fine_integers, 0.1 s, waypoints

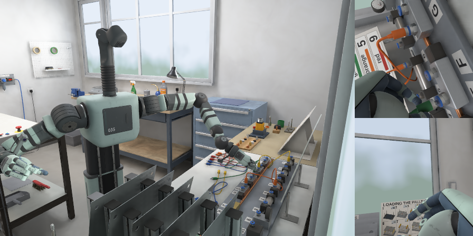R 448 -387 320, 57 72 -41, 81 -37 46, 17, tips 13 19 105, 13 60 105, 5 37 62, -8 34 55. L 531 518 80, 34 73 -59, -91 41 -1, 5, tips 12 -27 104, 13 -52 105, 5 -37 54, -8 -35 48. Base. Camera 1168 -483 632, -75 61 -25, 63 78 -1
44771,-38662,32025,-18718,-16235,-15780,1674,1268,1876,10489,1265,5950,10535,507,3669,6209,-812,3396,5527,53066,51838,8001,-12386,19114,6135,533,1246,-2675,10447,1304,-5225,10526,534,-3712,5417,-825,-3470,4796,0,0,0

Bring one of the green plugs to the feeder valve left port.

44804,-38702,32003,-18716,-16281,-15743,1663,1148,1963,10397,1266,5952,10515,513,3604,6191,-814,3415,5449,53058,51842,8005,-12382,19110,6140,636,1250,-2524,10448,1301,-5377,10527,531,-3710,5427,-823,-3473,4787,-5,32,2
